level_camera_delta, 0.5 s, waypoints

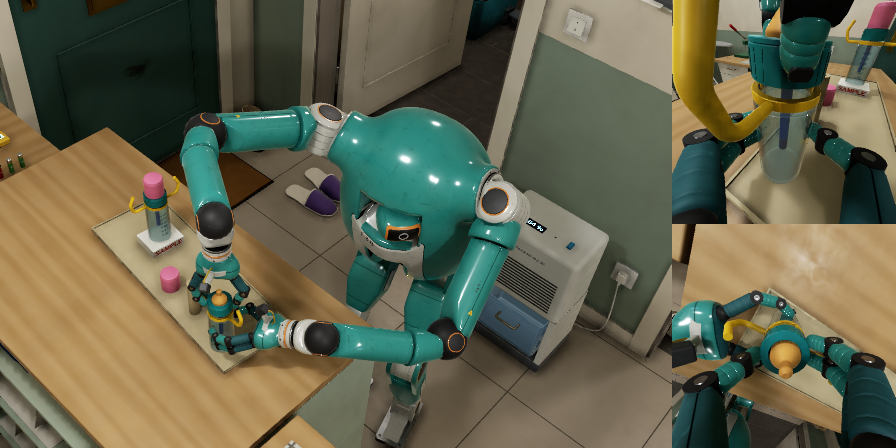R -162 1340 1092, 0 100 -1, -98 0 21, 47, tips 0 -32 145, 12 32 146, -12 31 146. L -159 1423 1091, -92 25 31, 32 1 95, 48, tips 0 33 145, 12 -32 146, -12 -33 146. Base. Camera 1500, 4 71 70, 100 -6 0

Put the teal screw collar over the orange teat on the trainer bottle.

R500500501500423500514t500493500i500507500m500506500 L500502498501500500485t500472490i500523494m500523494
